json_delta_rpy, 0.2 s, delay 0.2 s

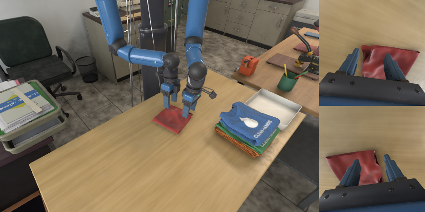R 311 85 41, 9 2 -100, -78 62 -6, 57. L 377 170 38, 2 -5 -100, 79 -61 5, 60. Base. Camera 1023 4 650, -75 3 -66, 3 100 0

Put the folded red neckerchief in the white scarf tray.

{"right": {"position": {"x": 0.4, "y": -1.1, "z": -10.8}, "rotation": {"roll": 0.7, "pitch": -0.5, "yaw": 0.0}}, "left": {"position": {"x": -0.8, "y": 0.1, "z": -9.5}, "rotation": {"roll": -0.5, "pitch": 0.0, "yaw": 0.0}, "grip": 0.68}}
